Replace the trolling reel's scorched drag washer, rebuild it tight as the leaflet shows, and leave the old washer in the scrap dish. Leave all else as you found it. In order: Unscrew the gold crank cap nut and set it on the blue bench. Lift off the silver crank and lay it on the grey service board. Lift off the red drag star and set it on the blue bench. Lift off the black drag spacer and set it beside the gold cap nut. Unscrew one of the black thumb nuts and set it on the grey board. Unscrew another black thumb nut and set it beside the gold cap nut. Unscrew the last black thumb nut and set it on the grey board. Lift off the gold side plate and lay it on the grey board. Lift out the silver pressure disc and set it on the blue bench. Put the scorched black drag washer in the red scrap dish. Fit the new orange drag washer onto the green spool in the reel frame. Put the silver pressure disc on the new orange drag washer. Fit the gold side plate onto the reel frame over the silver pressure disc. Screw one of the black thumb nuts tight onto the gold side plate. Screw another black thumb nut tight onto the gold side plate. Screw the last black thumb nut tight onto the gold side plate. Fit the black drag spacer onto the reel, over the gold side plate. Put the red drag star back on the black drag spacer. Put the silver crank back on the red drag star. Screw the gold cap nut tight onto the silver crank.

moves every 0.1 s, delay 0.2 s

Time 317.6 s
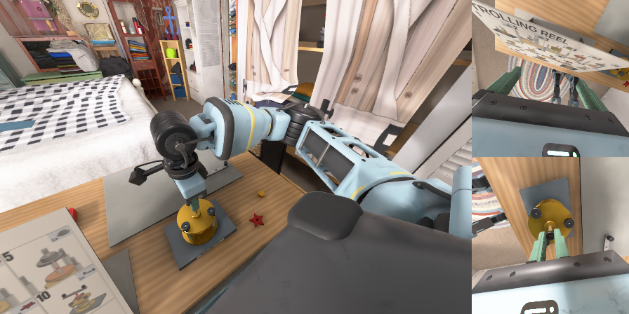C540 R474595313500600500438500578017e543551345 L396546244501600501574499567110e405491166 E458539

R500502500500482500500
R500503501500482500500
R500504501500483500500
R500504500500489500500
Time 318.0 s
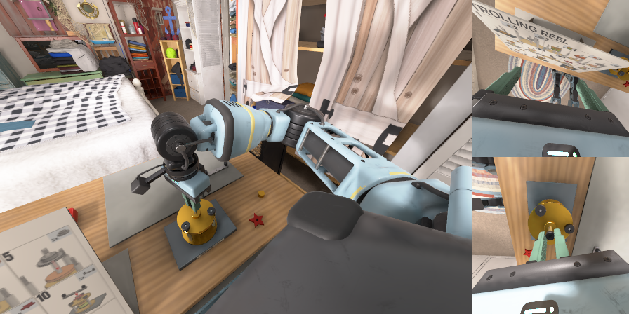C540 R474595313500600500418500558017e543552345 L396546244501600501574499567110e405491166 E458539

R500505500
R500505500
R500505500
R500507500
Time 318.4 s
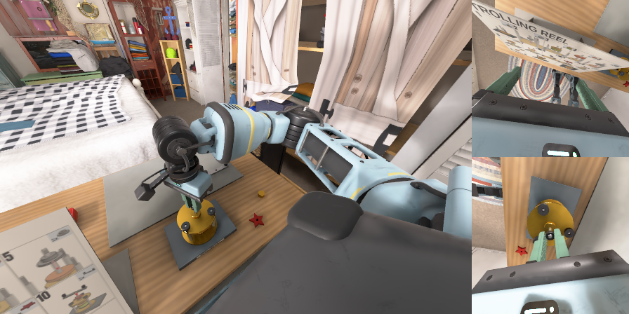C540 R474597313500600500411500547017e543553345 L396546244501600501574499567110e405491166 E458539

R500505500
R500504500
R500504500
R500505500
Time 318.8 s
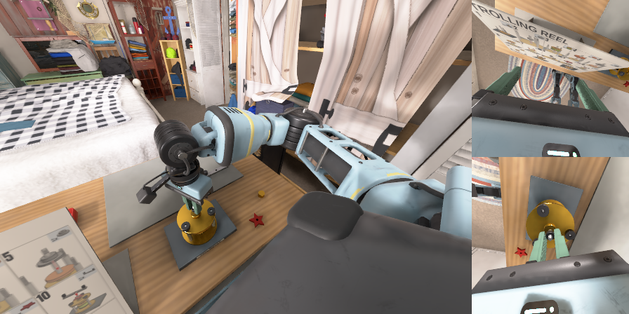C540 R474599313500600500412500547017e543554345 L396546244501600501574499567110e405491166 E458539

R500505500
R500504500
R500504500
R500505500
